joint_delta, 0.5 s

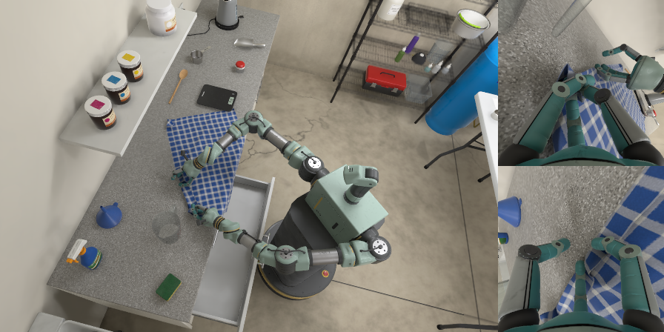R joints 92 80 -102 96 72 -52 -120, 563 -578 932, 67 -19 -72, -69 20 -69, 39, tips 0 -28 146, 24 13 146, -25 13 146. L joints 83 -22 -113 50 -28 -4 -61, 561 -397 941, 34 -89 -31, -5 -35 94, 16, tips 0 -10 140, 4 17 142, 20 -7 136. Torso joints 333. Camera 765 154 2348, -34 -38 -86, -84 53 10

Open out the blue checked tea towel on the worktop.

R493505498508488506509485t500510500i493497501m507497500 L500500500499500500500529t500487488i465500473m510524481
